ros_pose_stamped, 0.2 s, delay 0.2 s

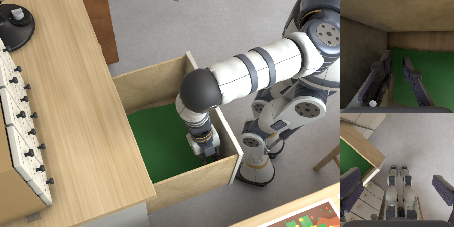R 405 29 962, 1 0 -100, 0 -100 0, 120. L 155 362 618, -27 1 -96, 68 71 -18, 21. Camera 65 875 1739, 21 -47 -86, -91 -41 0
right_pose: {position: {x: 0.4051, y: 0.0292, z: 0.9621}, orientation: {x: 1.000, y: 0.000, z: 0.003, w: 0.000}}
right_gripper: {position: 0.1200}
left_pose: {position: {x: 0.1550, y: 0.3619, z: 0.6178}, orientation: {x: -0.380, y: -0.915, z: 0.046, w: 0.128}}
left_gripper: {position: 0.0211}

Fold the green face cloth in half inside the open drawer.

right_pose: {position: {x: 0.4051, y: 0.0290, z: 0.9619}, orientation: {x: 1.000, y: 0.000, z: 0.002, w: 0.001}}
left_pose: {position: {x: 0.1538, y: 0.3620, z: 0.6168}, orientation: {x: -0.379, y: -0.916, z: 0.047, w: 0.123}}
